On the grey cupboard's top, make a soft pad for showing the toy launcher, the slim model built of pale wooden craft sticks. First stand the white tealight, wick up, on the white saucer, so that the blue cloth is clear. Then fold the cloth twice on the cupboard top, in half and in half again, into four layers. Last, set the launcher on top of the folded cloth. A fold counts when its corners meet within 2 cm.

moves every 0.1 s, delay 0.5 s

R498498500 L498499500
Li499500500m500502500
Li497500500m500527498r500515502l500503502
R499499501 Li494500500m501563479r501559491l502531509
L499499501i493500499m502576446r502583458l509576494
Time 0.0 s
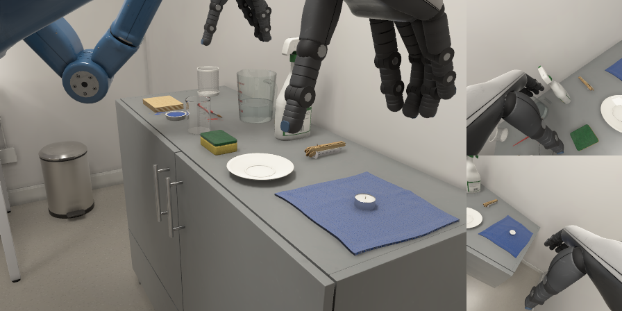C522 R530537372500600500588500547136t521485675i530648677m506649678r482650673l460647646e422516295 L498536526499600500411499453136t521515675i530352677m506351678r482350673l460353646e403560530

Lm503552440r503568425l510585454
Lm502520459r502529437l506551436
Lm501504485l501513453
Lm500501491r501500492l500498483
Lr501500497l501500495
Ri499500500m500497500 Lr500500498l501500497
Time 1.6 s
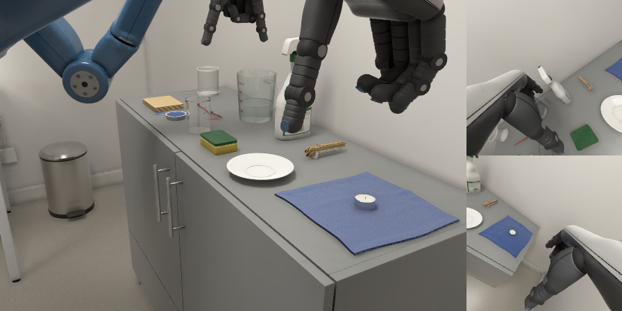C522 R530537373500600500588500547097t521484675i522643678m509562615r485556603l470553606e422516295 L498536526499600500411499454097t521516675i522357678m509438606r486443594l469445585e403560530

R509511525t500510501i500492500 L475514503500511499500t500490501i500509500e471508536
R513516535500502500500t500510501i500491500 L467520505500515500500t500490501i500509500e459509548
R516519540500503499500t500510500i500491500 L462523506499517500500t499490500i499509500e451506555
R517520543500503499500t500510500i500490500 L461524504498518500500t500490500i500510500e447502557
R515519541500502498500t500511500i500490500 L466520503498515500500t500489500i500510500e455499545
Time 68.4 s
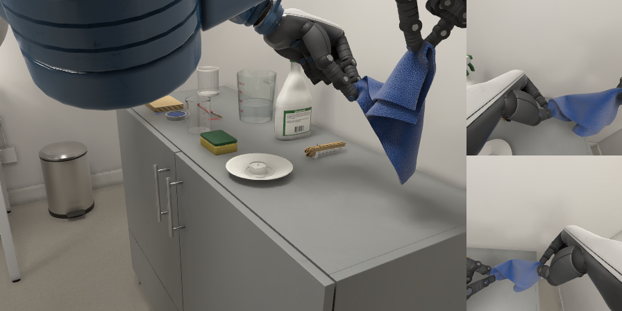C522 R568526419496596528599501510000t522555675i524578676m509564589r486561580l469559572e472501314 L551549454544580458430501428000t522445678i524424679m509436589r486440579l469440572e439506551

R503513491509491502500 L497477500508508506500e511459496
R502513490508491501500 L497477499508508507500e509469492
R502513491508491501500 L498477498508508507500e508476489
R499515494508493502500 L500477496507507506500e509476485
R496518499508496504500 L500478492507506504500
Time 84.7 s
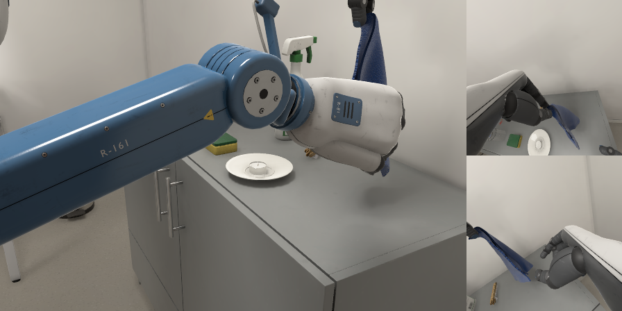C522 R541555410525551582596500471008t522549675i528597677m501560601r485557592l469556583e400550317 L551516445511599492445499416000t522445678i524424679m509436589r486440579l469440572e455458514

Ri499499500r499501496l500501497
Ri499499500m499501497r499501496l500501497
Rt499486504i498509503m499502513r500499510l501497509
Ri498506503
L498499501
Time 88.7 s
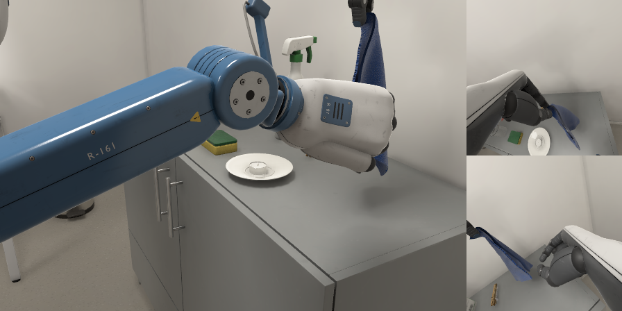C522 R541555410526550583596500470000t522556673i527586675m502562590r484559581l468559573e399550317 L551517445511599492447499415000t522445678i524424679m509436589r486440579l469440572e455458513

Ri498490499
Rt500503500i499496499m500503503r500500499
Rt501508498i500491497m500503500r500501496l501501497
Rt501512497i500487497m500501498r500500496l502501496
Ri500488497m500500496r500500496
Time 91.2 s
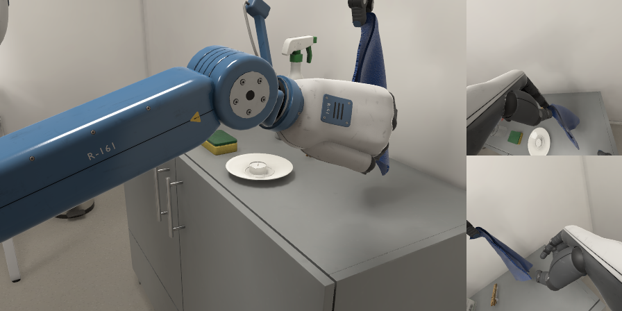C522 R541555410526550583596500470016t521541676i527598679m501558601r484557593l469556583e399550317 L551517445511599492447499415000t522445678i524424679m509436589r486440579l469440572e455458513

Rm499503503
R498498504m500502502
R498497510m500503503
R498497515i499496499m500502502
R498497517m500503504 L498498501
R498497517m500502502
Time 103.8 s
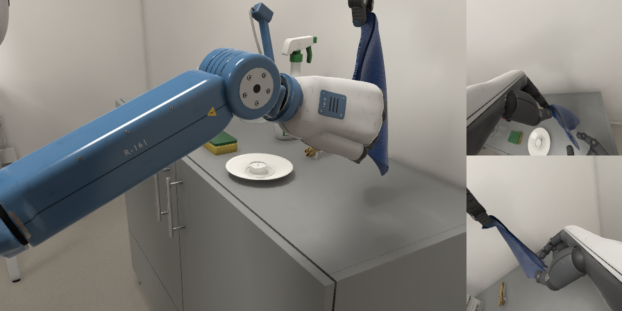C522 R543557427526550583596500470015t521540676i530595679m501559603r483557594l469555585e405561331 L551516445511599492447499415000t522445678i524424679m509436589r486440579l469440572e455458513

Rt500503500i499492500
Rt500503500i499491499
Rt500503500i500490499m500502502
Rt500503500
Ri500499499m499502501r500500499l501500499
Rt499499500i499501500m499501501l501500500
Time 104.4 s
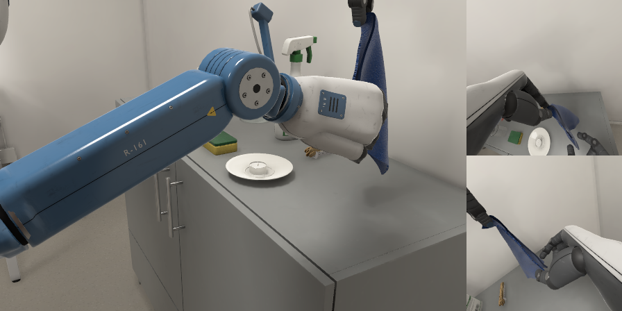C522 R543557427526550583596500470013t522544676i529596679m502560603r483557594l469555585e405561331 L551516445511599492447499415000t522445678i524424679m509436589r486440579l469440572e455458513

Rt499500500i499500500
Ri500498500m499500501
Rt500501500i500500499
Ri499500500
Ri499502500
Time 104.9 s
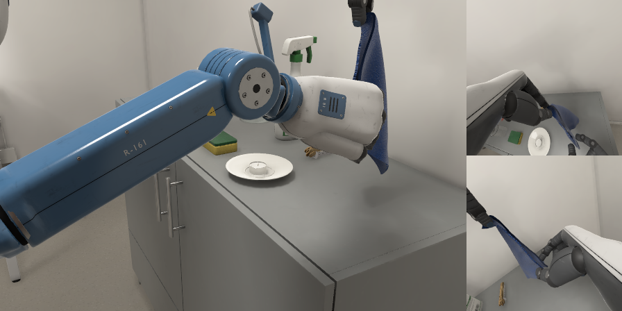C522 R543557427526550583596500470006t521548676i530588678m501561605r483557594l469555585e405561331 L551516445511599492447499415000t522445678i524424679m509436589r486440579l469440572e455458513

Ri500498500
Rt500501500i499504500l501500500
Rt501507498i500499499m499500498r500501497l501501498
Rt501511497i501494498m500499495r500500496l502501496
Rt501511496i501492497m500499495r500500496
Rt500507498m500499495r500501496l501501496
Rt500503499i498498499m501499495r501501496l501501497
Ri497499500m503500495r501501496l501501497
Ri496499500m503500495r501501496l501501497
Rm503500496r500501496l500501497
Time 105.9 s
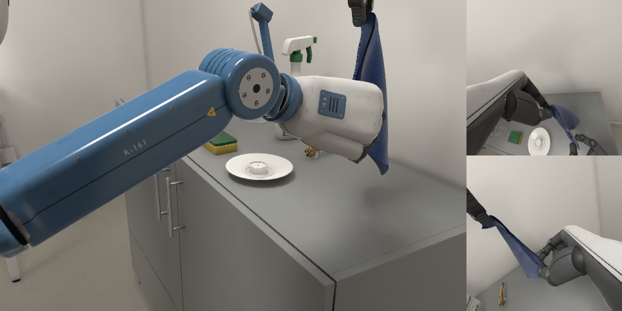C522 R543557427526550583596500470000t522558673i531583676m501561601r484557590l469556581e405561331 L551516445511599492447499415000t522445678i524424679m509436589r486440579l469440572e455458513

Ri498497500m502501497r500501496l500501497
Rt501502500i498497499m502501497r500501496l500501497
Ri498497499m502502498r500501497
Rt501504499i498496499r500502498
Rm501502499l501500499
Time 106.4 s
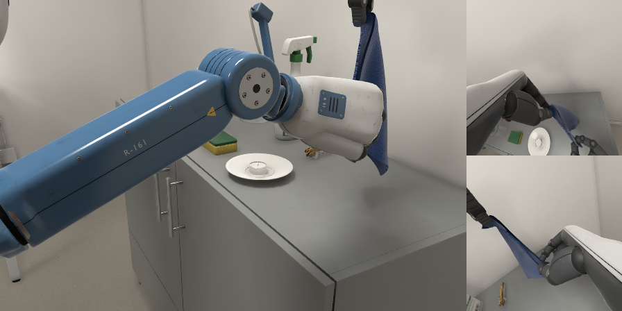C522 R543557427526550583596500470000t522560673i527583675m505560593r485558584l469558576e405561331 L551516445511599492447499415000t522445678i524424679m509436589r486440579l469440572e455458513

Rr500502499
Rt502505499i500495499
hold
Rm501501500
Rt502506498i500494498
hold
R500497500499499500500 L498499501500501500500
R505493497495495500500e522479479 L497503503501504500500
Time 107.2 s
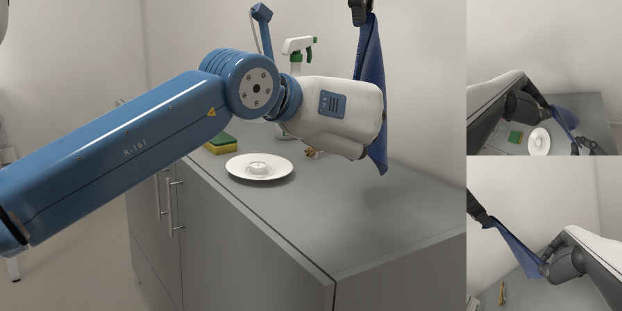C522 R543557427526550583596500470000t521560674i524582676m508564589r486561580l469559572e405561331 L551516445511599492447499415000t522445678i524424679m509436589r486440579l469440572e455458513

R510490493492491501500e537464464 L496506505501508501500
R513487491490488501500 L496509506501510501500
R513488491490487501500 L496509507501510501500
R513486492490487501500 L496509507501510501500
R513486492490487501500 L495508507501510502500
R512486492490487501500 L494508506501510502500
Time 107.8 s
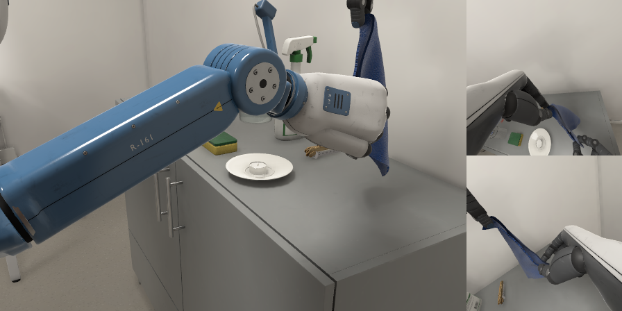C522 R545556425521555581597498476000t520560674i523582676m509564589r486561580l469559572e412554324 L550518446510599493442500418000t522445678i524424679m509436589r486440579l469440572e455458515

R512487492490487500500 L495508506501509501500
R512487492490487500500 L495508506501509501500
R513487493489488500500 L496508506501510501500
R512484495489488499500 L495508507501509501500
R511483498490489497500t502507498 L495508507501508501500
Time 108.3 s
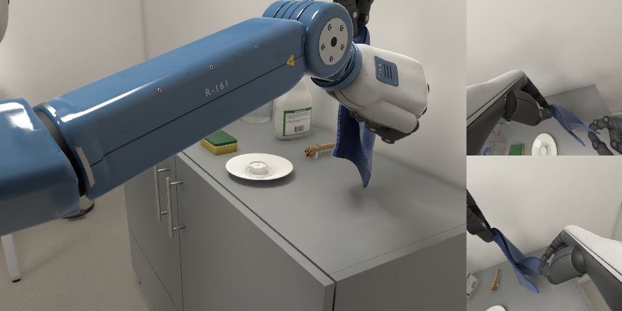C522 R551551420501569572600499501000t520560674i523581676m509564589r486561580l469559572e432531307 L548523449506600494428500431000t522445678i524424679m509436589r486440579l469440572e455460524

R510482499490489496500 L494508507500508501500
R510483499489489496500 L494507508500507500500
R510482500489489496500 L494508508500507500500
R510482500490489496500 L495508508501507500500
R510482500490489496500 L495508507501508501500
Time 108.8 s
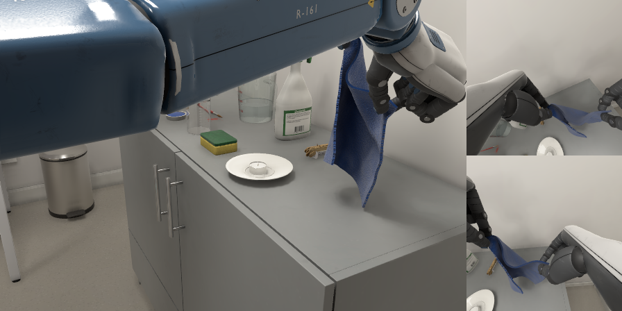C522 R557547417489580559598499520000t521559674i523581676m509564589r486561580l469559572e449511303 L547528452503600495419500442000t522445678i524424679m509436589r486440579l469440572e454462531

R510483499490489496500 L495508507500508501500
R509483500490489496500 L494508507500507501500
R508485500491489496500 L495507507500506500500e497511509
R505489500494493497500 L496503505500504500500e498511505
L497501502500502500500e499507501
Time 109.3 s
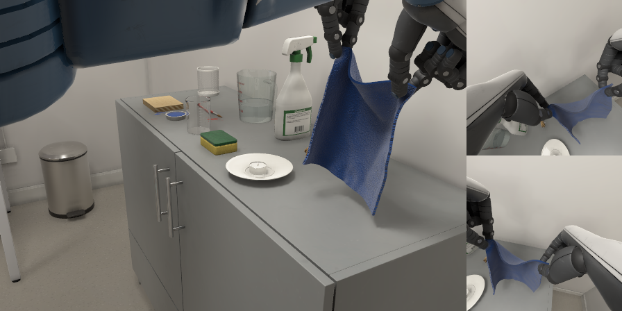C522 R563540416484590540592499539000t521560674i523581676m509564589r486561580l469559572e461500305 L545533456502600497412500453000t522445678i524424679m509436589r486440579l469440572e452465538

hold
L498498499
hold
R498498501 L499498501
hold
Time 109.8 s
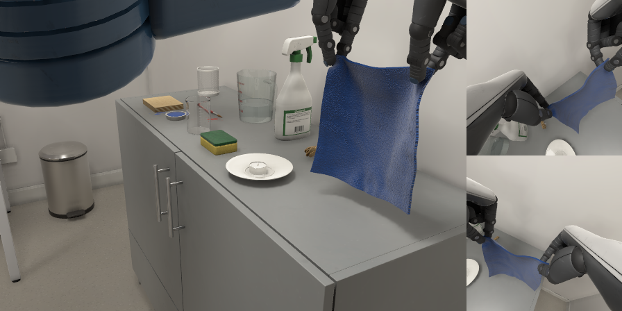C522 R567535415484595526586500552000t521559674i523581676m509564589r486561580l469559572e469500311 L544536458501600497408500461000t522445678i524424679m509436589r486440579l469440572e450468543

R498499501 L500498501
R498499501
hold
L498499500
hold
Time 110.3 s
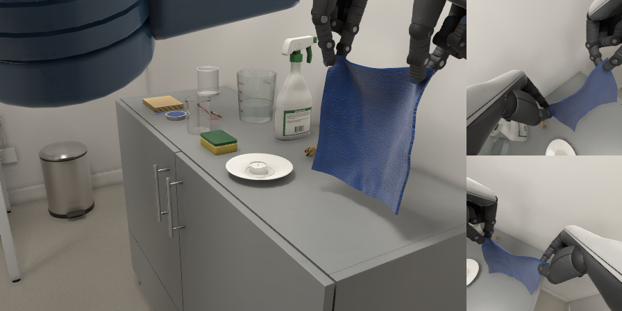C522 R567535415484595526586500551000t521559674i523581676m509564589r486561580l469559572e468500311 L544536458501600497408500461000t522445678i524424679m509436589r486440579l469440572e450468543

hold
hold
hold
hold
hold
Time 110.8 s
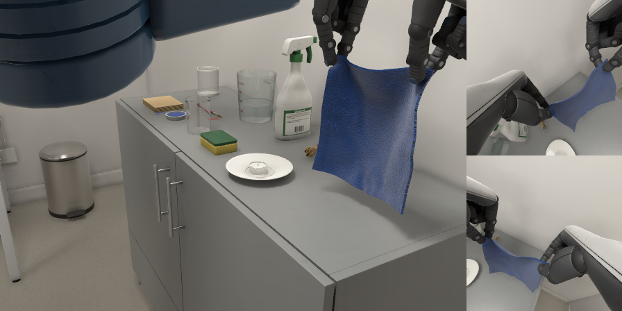C522 R567535415484595526586500551000t521559674i523581676m509564589r486561580l469559572e468500311 L544536458501600497408500461000t522445678i524424679m509436589r486440579l469440572e451468543

hold
hold
hold
hold
hold
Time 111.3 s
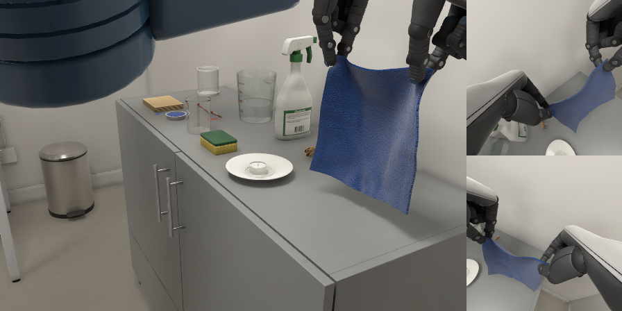C522 R567535415484595526586500551000t521559674i523581676m509564589r486561580l469559572e468500311 L544536458501600497408500461000t522445678i524424679m509436589r486440579l469440572e451468543

hold
hold
hold
hold
hold
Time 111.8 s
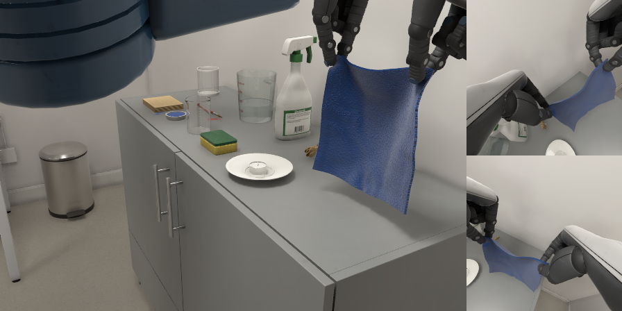C522 R567535415484595526586500551000t521559674i523581676m509564589r486561580l469559572e468500311 L544536458501600497408500461000t522445678i524424679m509436589r486440579l469440572e451468543

hold
hold
hold
hold
hold
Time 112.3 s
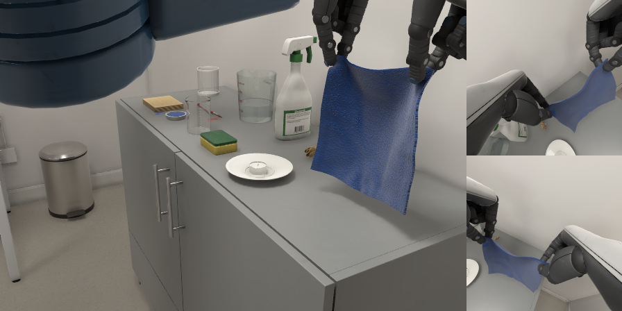C522 R567535415484595526586500551000t521559674i523581676m509564589r486561580l469559572e468500311 L544536458501600497408500461000t522445678i524424679m509436589r486440579l469440572e451468543

hold
hold
R492500498498499499500 L491501499
R485502495495498497500 L483503498500501500500
R480503493493498496500 L478504497
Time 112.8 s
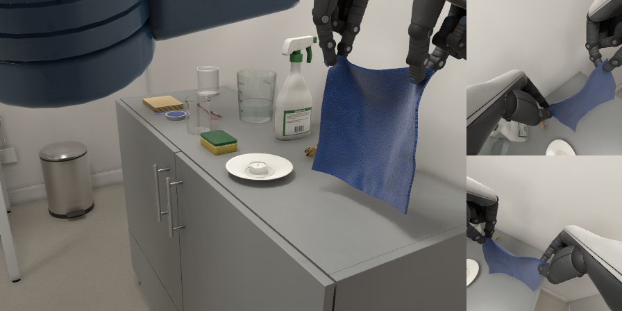C522 R567535415484595526586500551000t521559674i523581676m509564589r486561580l469559572e468500311 L544536458501600497408500461000t522445678i524424679m509436589r486440579l469440572e451468543

R479503492494498496500 L478503497500501500500
R479505491496498497500e490473484 L478506494500501500500
R479507490498499499500e490455481 L478508491e500514498
R479508489e491441482 L478510489e499524497
R482509491 L482511491e499523496
R487512493 L487513494
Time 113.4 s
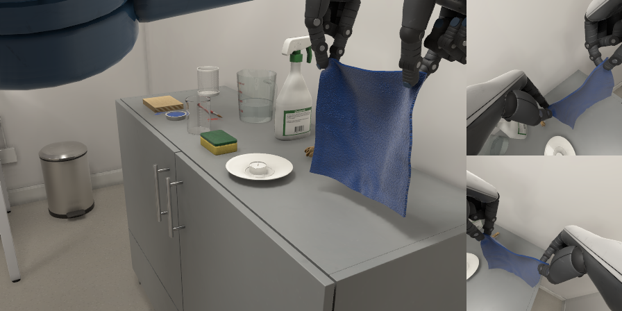C522 R561536412488597519584500554000t521559674i523581676m509564589r486561580l469559572e465494306 L537538457501600497408500462000t522445678i524424679m509436589r486440579l469440572e450469546

R497517498 L498517501
R508521503 L507522505
R517524509 L518524510e498520496
R523525513 L525524514e496530495
R528527516 L530525518
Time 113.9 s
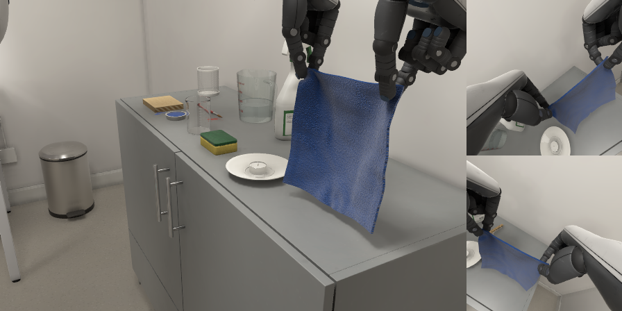C522 R552542408489598517584500555000t521559674i523581676m509564589r486561580l469559572e460468298 L528543453501600497407500463000t522445678i524424679m509436589r486440579l469440572e449477546

R532529520 L533529521
R533531521 L534530521
R533531520 L533532520
R528529516 L528528517e500512488
R521524512 L520523513
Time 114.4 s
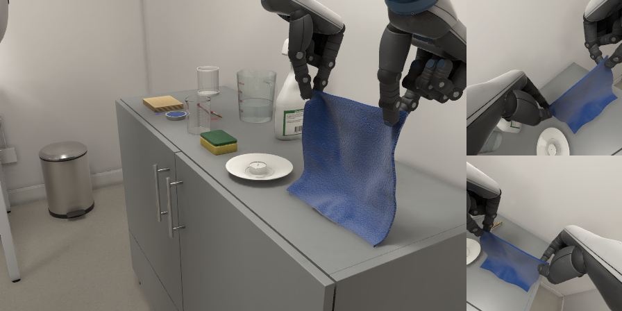C522 R561554412488598518584500554000t521559674i523581676m509564589r486561580l469559572e464496306 L538555457500600497407499463000t522445678i524424679m509436589r486440579l469440572e448487544

R512515507500501498500 L512513508
L504505504
hold
hold
hold
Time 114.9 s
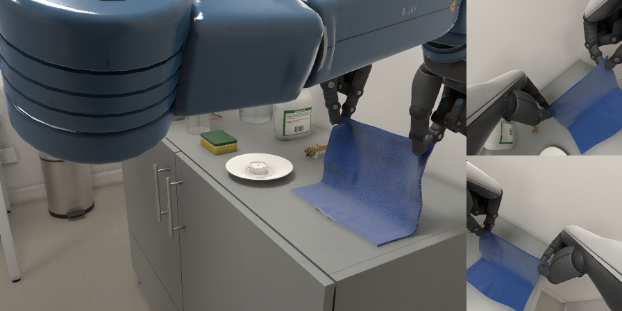C522 R576568421487598517583501555000t521559674i523581676m509564589r486561580l469559572e473515323 L552570465499600497407498463000t522445678i524424679m509436589r486440579l469440572e448494539

R500499500
L499499501
L499499500
hold
hold
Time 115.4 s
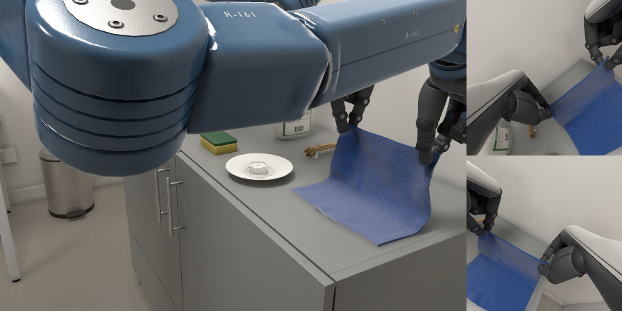C522 R578571422489598517584500555000t521559674i523581676m509564589r486561580l469559572e473516324 L555572466501600497407500463000t522445678i524424679m509436589r486440579l469440572e447495539

hold
R492499496502500496500 L489500496501500496500e498510499
R485501491503500493500 L479501491503500493500e492522503
R473505484505501489500e474478462 L467506484505500489500e489531503
R466510481506501487500e473459455 L463510481507500487500e486539498
R464517480506500487500e477452458 L463519481507500487500e482547492
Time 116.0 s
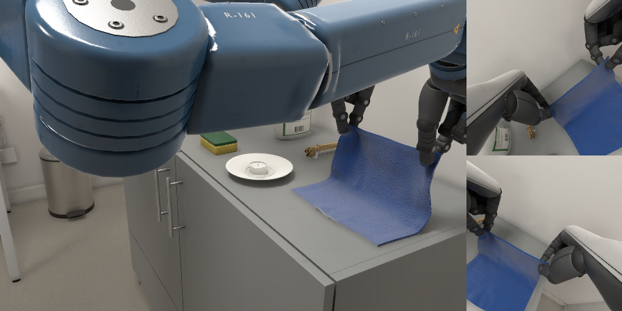C522 R579571422489598518584500554000t521559674i523581676m509564589r486561580l469559572e473516324 L555572466501600497407500463000t522445678i524424679m509436589r486440579l469440572e447495539

R467523482506500488500e481461470 L466524482507500489500e479552487
R472526486506500490500e485478481 L472527486506500490500e478551485
R476528489505499492500e485497489 L477527489505500491500e477548484
R480527492504499494500e483513494 L481527491504500493500e476544484
R483526493503500495500e481523498 L485526492503500494500e477539483
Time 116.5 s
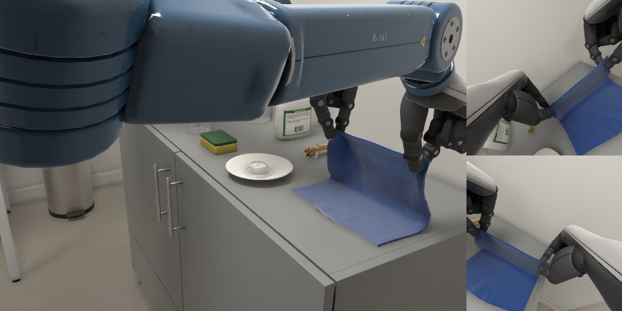C522 R569574416505597524583483553000t521560674i523582676m509564589r486561580l469559572e462501306 L544575461517599504409517463000t522445678i524424679m509436589r486440579l469440572e441510541

R486523494503500496500 L488523494502499495500e480532485
R490518496502500496500 L491517497502499496500e487521489
R495511498 L495511498501500497500
R497505500
L499501501500500499500
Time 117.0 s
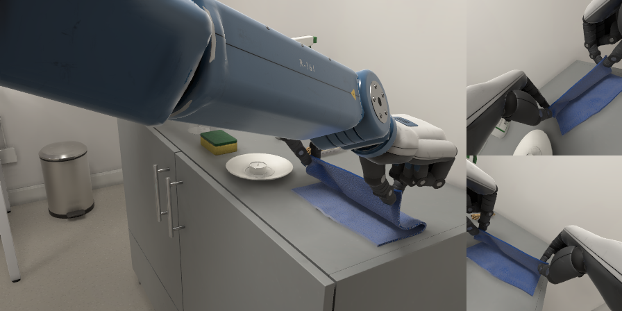C522 R558587411519593532578466552000t521560674i523582676m509564589r486561580l469559572e452500300 L533588455531594512412533466000t522444678i524424679m509436589r486440579l469440572e429533536

hold
hold
R498498499 L498498500
hold
hold
